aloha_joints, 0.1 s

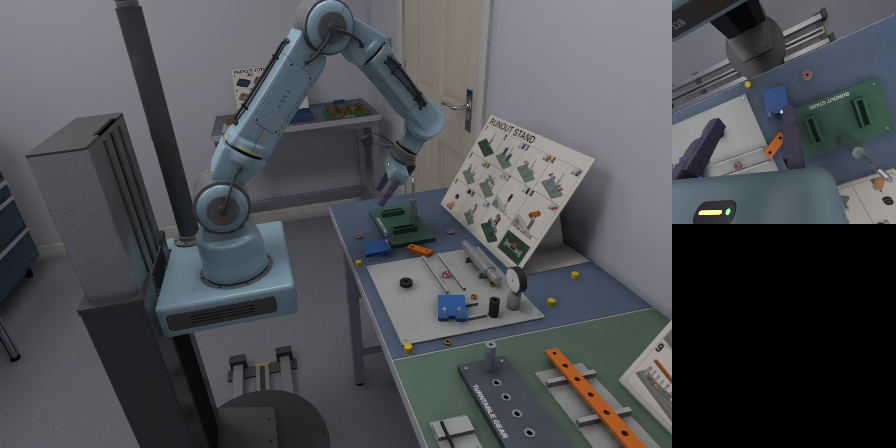R joints -5 34 6 108 -12 82 -9, 440 105 167, -54 15 -83, 21 98 4, 72. Torso joints 536. Base. Camera 165 -891 611, 13 88 -46, 98 -19 -8
[-0.085, 0.593, 0.097, 1.883, -0.206, 1.438, -0.156, 1.00, 0.536, 0.000, 0.000, 0.000]

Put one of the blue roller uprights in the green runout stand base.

[-0.084, 0.614, 0.095, 1.890, -0.194, 1.405, -0.152, 0.86, 0.536, 0.000, 0.000, 0.000]
